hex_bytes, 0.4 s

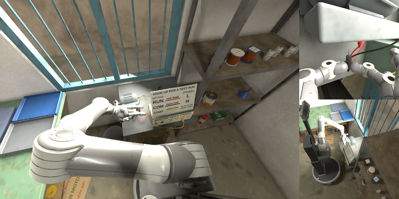R -123 798 412, 55 82 18, 77 -58 27, 3, tips 0 -15 158, 30 96 176, 0 11 161, -30 96 176. Base. Camera 869, 0 81 58, 100 0 0

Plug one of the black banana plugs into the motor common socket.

87F77C8CE7C37B587CFFF800800800800800800800800800800800800800800800
